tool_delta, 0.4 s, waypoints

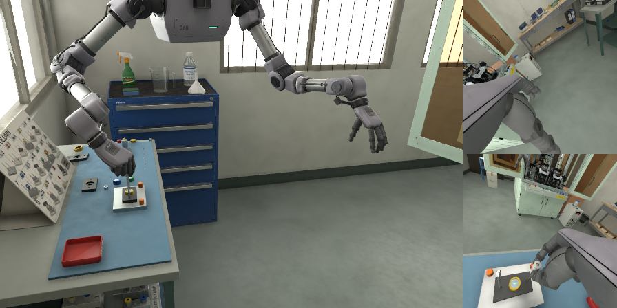R -334 570 1082, 6 96 26, 94 3 -34, 2, tips 16 34 124, 21 56 125, 5 45 62, -12 43 55, -28 40 51. L 503 505 1246, 0 100 0, -49 0 87, 96, tips 15 12 123, 26 -105 124, 5 -106 125, -16 -106 122, -40 -102 103. Base. Camera 703, 1 41 91, 100 -3 0

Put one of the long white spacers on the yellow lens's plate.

R486502554500500500498t502514495i499487495m500500500r500499501l500500500 L499500500
